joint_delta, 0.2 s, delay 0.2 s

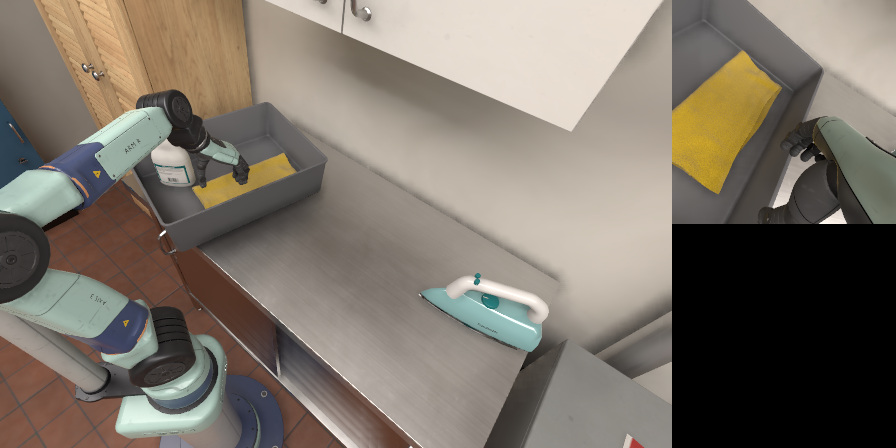R joints -23 -14 51 106 -9 63 47, 112 378 184, -14 -7 -99, 85 51 -16, 70, tips 15 4 124, 21 89 125, 4 89 125, -13 90 122, -27 91 109. Camera 290 -301 807, 12 64 -76, 99 -9 8

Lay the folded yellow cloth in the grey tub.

R490475488510528514484500t500500500i500500500m500500500r500500500l500501500
